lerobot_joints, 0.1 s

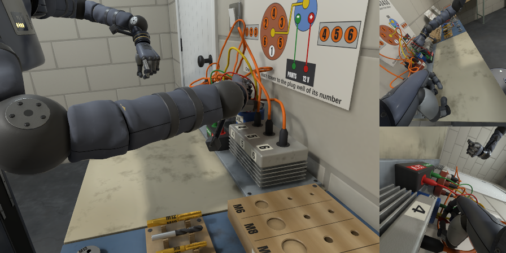R joints 36 37 -45 80 119 -29 -147, 667 -130 120, 90 28 -33, -26 96 11, 0, tips 16 36 106, 19 56 109, 7 45 63, -10 43 56, -22 42 50. L joints 90 76 -108 116 115 -49 -42, 393 242 142, -16 -6 -98, -34 94 0, 11, tips 17 -29 106, 18 -65 107, 7 -44 74, -10 -40 66, -22 -39 59. Torso joints 785. Base. Camera 372 -721 321, 18 91 -37, 98 -21 -6
{"right_j1.pos": 35.8, "right_j2.pos": 36.7, "right_j3.pos": -44.5, "right_j4.pos": 79.9, "right_j5.pos": 119.4, "right_j6.pos": -29.5, "right_j7.pos": -146.9, "right_grip.pos": 0, "right_thumb_x.pos": 16.4, "right_thumb_y.pos": 36.0, "right_thumb_z.pos": 106.3, "right_index_x.pos": 18.7, "right_index_y.pos": 55.6, "right_index_z.pos": 108.8, "right_middle_x.pos": 6.7, "right_middle_y.pos": 45.3, "right_middle_z.pos": 62.6, "right_ring_x.pos": -10.4, "right_ring_y.pos": 43.3, "right_ring_z.pos": 56.0, "right_little_x.pos": -22.1, "right_little_y.pos": 42.1, "right_little_z.pos": 50.4, "left_j1.pos": 89.6, "left_j2.pos": 75.9, "left_j3.pos": -107.5, "left_j4.pos": 116.5, "left_j5.pos": 115.0, "left_j6.pos": -48.6, "left_j7.pos": -41.8, "left_grip.pos": 11, "left_thumb_x.pos": 17.3, "left_thumb_y.pos": -28.7, "left_thumb_z.pos": 105.7, "left_index_x.pos": 17.5, "left_index_y.pos": -65.1, "left_index_z.pos": 107.4, "left_middle_x.pos": 6.7, "left_middle_y.pos": -43.8, "left_middle_z.pos": 73.7, "left_ring_x.pos": -9.9, "left_ring_y.pos": -40.1, "left_ring_z.pos": 66.1, "left_little_x.pos": -21.7, "left_little_y.pos": -39.3, "left_little_z.pos": 59.1, "t1.pos": 785.1, "forward.pos": 0.0, "left.pos": 0.0, "turn_left.pos": 0.0}

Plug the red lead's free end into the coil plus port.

{"right_j1.pos": 35.2, "right_j2.pos": 36.3, "right_j3.pos": -43.9, "right_j4.pos": 79.4, "right_j5.pos": 119.8, "right_j6.pos": -29.9, "right_j7.pos": -147.9, "right_grip.pos": 0, "right_thumb_x.pos": 20.6, "right_thumb_y.pos": 58.4, "right_thumb_z.pos": 90.9, "right_index_x.pos": 23.8, "right_index_y.pos": 33.1, "right_index_z.pos": 91.3, "right_middle_x.pos": 6.7, "right_middle_y.pos": 45.3, "right_middle_z.pos": 62.7, "right_ring_x.pos": -10.5, "right_ring_y.pos": 43.4, "right_ring_z.pos": 56.1, "right_little_x.pos": -21.7, "right_little_y.pos": 42.1, "right_little_z.pos": 50.3, "left_j1.pos": 89.6, "left_j2.pos": 75.8, "left_j3.pos": -107.5, "left_j4.pos": 116.4, "left_j5.pos": 115.0, "left_j6.pos": -48.6, "left_j7.pos": -41.7, "left_grip.pos": 11, "left_thumb_x.pos": 17.4, "left_thumb_y.pos": -28.8, "left_thumb_z.pos": 105.7, "left_index_x.pos": 17.4, "left_index_y.pos": -64.9, "left_index_z.pos": 107.4, "left_middle_x.pos": 6.7, "left_middle_y.pos": -43.6, "left_middle_z.pos": 73.0, "left_ring_x.pos": -9.9, "left_ring_y.pos": -40.2, "left_ring_z.pos": 66.1, "left_little_x.pos": -21.3, "left_little_y.pos": -39.5, "left_little_z.pos": 58.6, "t1.pos": 785.0, "forward.pos": 0.0, "left.pos": 0.0, "turn_left.pos": 0.0}
